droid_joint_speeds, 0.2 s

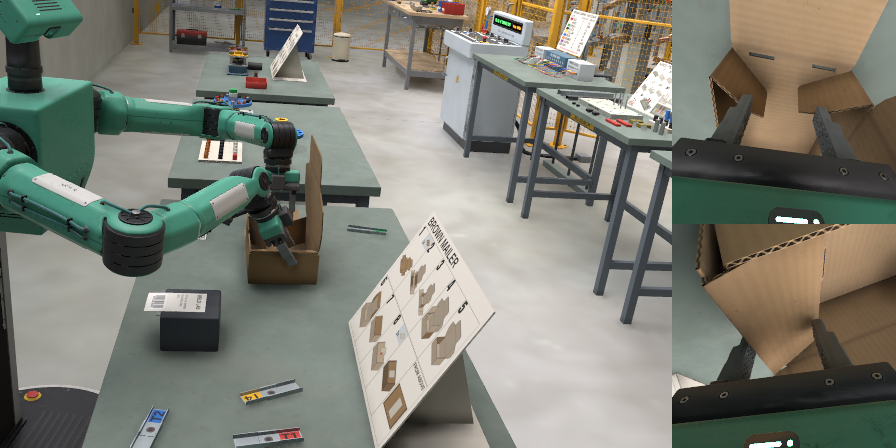R joints 82 30 -85 101 -118 66 -113, 666 -37 76, 45 29 -84, -18 96 23, 60. L joints 79 40 -75 99 86 -89 -22, 609 155 84, 3 -18 -98, 98 19 0, 67. Torso joints 580. Base. Camera 782 -1588 760, -1 93 -36, 100 4 8

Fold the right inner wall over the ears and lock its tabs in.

[0.00, 0.00, 0.00, 0.00, -0.01, 0.00, 0.01, 0.46, 0.00, 0.00, 0.00, 0.00, 0.00, 0.00, 0.00, 0.40, 0.000, 0.000, 0.000, 0.00]
